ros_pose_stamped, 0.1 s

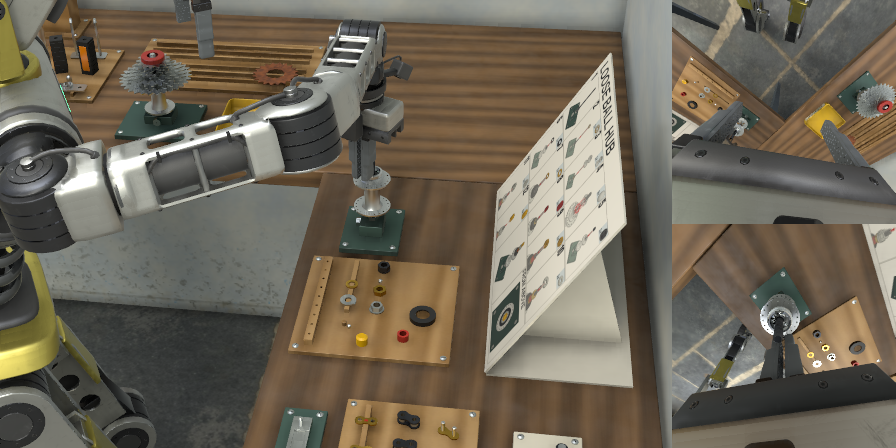R 512 -30 126, 0 0 -100, 61 -79 0, 5. L 319 121 324, 0 0 -100, 0 100 0, 110. Base. Camera 1 -1300 1046, 28 75 -60, 93 -36 -3
right_pose: {position: {x: 0.5116, y: -0.0301, z: 0.1265}, orientation: {x: -0.946, y: -0.324, z: 0.001, w: 0.002}}
right_gripper: {position: 0.0049}
left_pose: {position: {x: 0.3192, y: 0.1212, z: 0.3239}, orientation: {x: 0.000, y: 1.000, z: 0.000, w: 0.000}}
left_gripper: {position: 0.1100}
base: {forward: 0.0000, left: 0.0000, turn_left: 0.000}

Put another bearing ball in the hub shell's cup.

right_pose: {position: {x: 0.5174, y: -0.0212, z: 0.1225}, orientation: {x: -0.946, y: -0.324, z: 0.000, w: 0.002}}
right_gripper: {position: 0.0059}
